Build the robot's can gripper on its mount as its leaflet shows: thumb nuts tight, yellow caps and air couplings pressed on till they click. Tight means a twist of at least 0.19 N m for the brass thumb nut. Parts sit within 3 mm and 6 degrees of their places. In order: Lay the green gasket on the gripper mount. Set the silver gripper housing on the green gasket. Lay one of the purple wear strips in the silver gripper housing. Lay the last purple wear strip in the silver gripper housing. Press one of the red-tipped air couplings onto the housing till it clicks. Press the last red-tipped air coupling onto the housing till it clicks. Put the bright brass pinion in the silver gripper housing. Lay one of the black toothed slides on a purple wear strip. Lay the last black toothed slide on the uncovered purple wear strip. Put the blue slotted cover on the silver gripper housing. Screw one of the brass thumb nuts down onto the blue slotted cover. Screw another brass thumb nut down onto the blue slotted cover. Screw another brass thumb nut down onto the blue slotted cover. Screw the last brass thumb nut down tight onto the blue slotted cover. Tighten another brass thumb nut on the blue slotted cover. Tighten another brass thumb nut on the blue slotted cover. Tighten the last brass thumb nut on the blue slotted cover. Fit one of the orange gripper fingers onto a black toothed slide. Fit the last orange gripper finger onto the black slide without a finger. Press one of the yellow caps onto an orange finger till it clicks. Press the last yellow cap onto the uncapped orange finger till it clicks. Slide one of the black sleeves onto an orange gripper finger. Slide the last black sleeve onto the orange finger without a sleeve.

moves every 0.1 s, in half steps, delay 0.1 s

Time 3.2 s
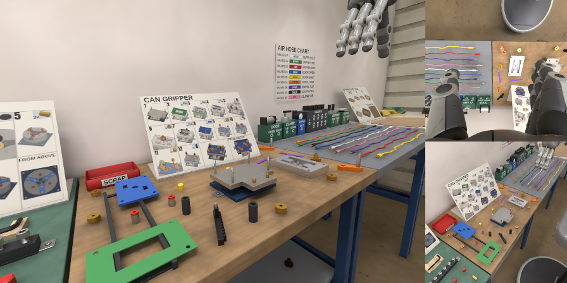C512 R612470394499600500413499450152t500408676i530590678m500590678r470590678e597365303

hold
R491504495
R477510486
R455520476
R436532462
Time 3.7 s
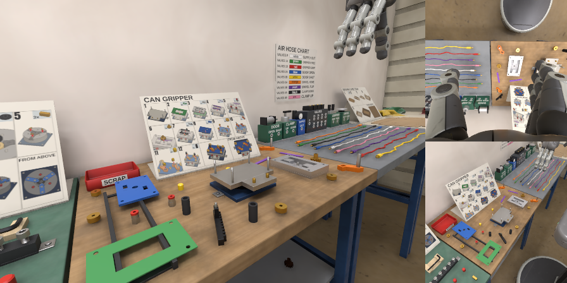C512 R609471392499600500413499450152t500408676i530590678m500590678r470590678e596365302

R419542454
R403546448500498500500
R398548446
R399548443
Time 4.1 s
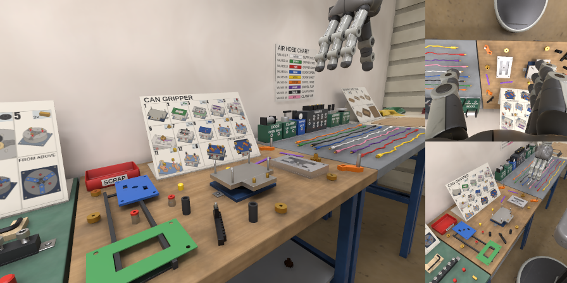C512 R590481382500600500414500450152t500408676i530590678m500590678r470590678e591363296

R401548442
R399546443
R399546443
R400546445501498502500
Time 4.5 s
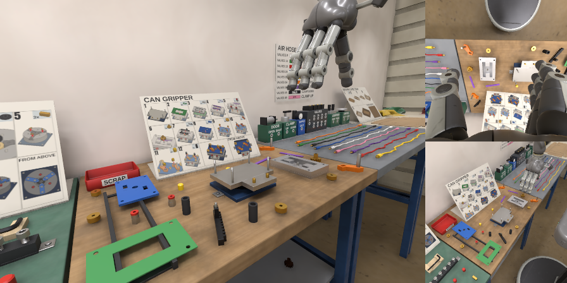C512 R565493368500600500414500450152t500408676i530590678m500590678r470590678e585362293

R400548445
R397548444
R397550444498498501500
R403554442
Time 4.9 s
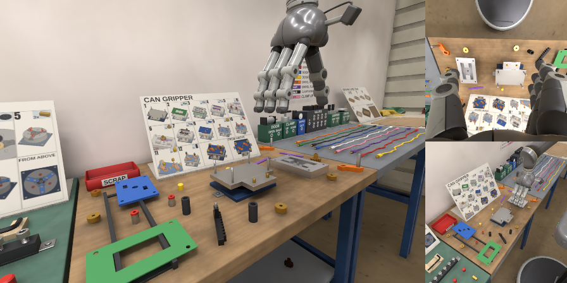C512 R545502357500600500414500449152t500408676i530590678m500590678r470590678e581362296

R403552442
R398548446501498502500
R396548447
R396548447
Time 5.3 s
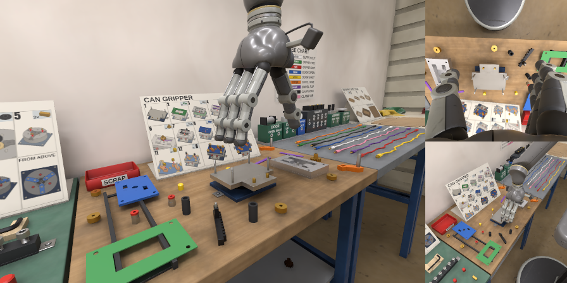C512 R523514344501600500415501448152t500408676i530590678m500590678r470590678e572366306

R398548446
R401546442499498503500
R401546442
R401548442
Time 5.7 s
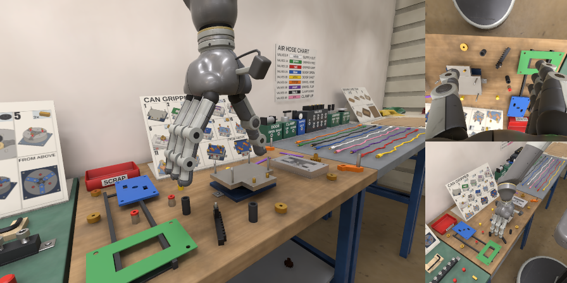C512 R498526330500600500415500447152t500408676i530590678m500590678r470590678e551375314

R398552441
R397556442501498502500
R408556448
R425548458
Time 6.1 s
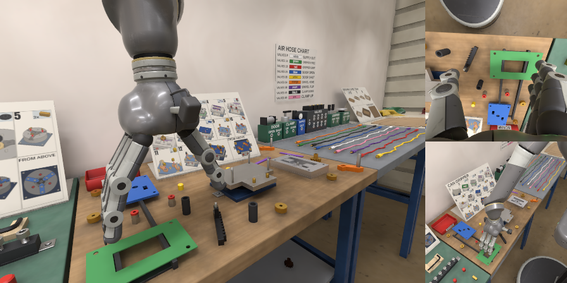C512 R479536319501600500415500447152t500408676i530590678m500590678r470590678e536384314

R447534473
R467522484
R483512492
hold
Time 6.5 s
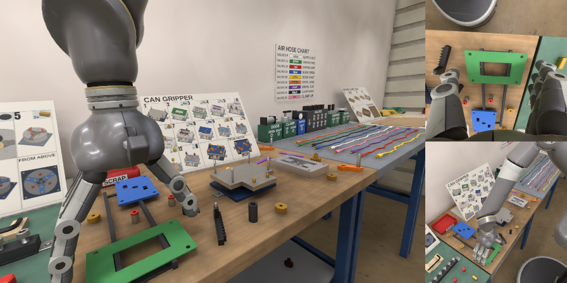C512 R468543313500600500415500447152t500408676i530590678m500590678r470590678e524393312

hold
R501498502
hold
R500502500
R503510501
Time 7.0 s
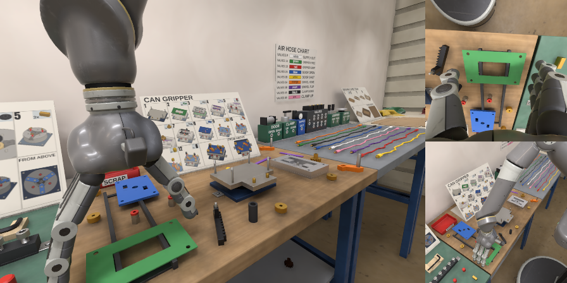C512 R468544313500600500415500447152t500408676i530590678m500590678r470590678e523393312

R503520503
R503528503
R503528503
R503522501501500502500
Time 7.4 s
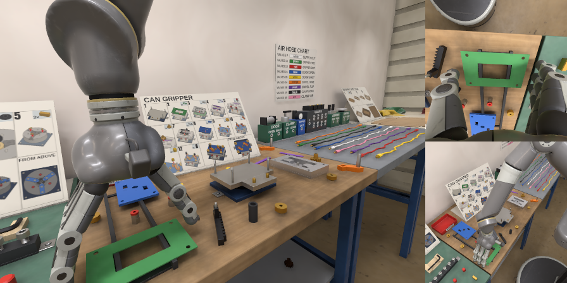C512 R468548313500600500415500447152t500408676i530590678m500590678r470590678e521395313

R503516501
R500508500
R500504500
hold
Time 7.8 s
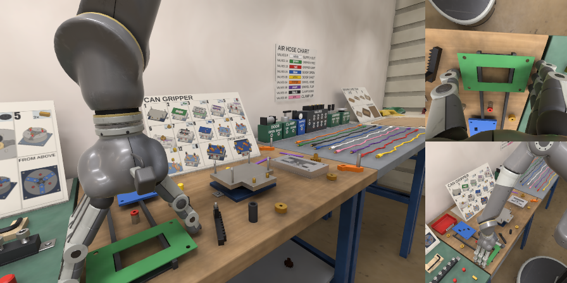C512 R469551314499600500415499447152t500408676i530590678m500590678r470590678e519398313

hold
Rt500501500i500499500m500499500r500499500
Rt500505500i500495500m500495500r500495500
hold
Rt500504500i500496500m500496500r500496500
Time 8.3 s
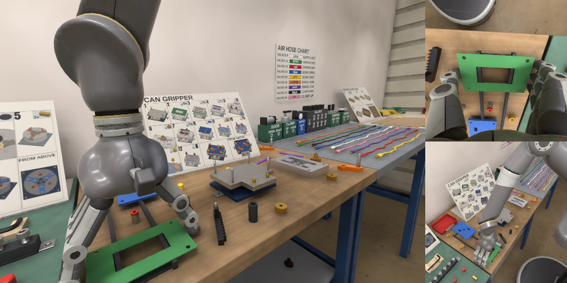C512 R469552314499600500415499447152t500411676i530587679m500587679r470587679e519398313

Rt500503500i500496500m500496500r500496500
Ri500496500m500496500r500496500
Rt500499500i500501500m500501500r500501500
Rt500506503i500499501m500499501r500499501
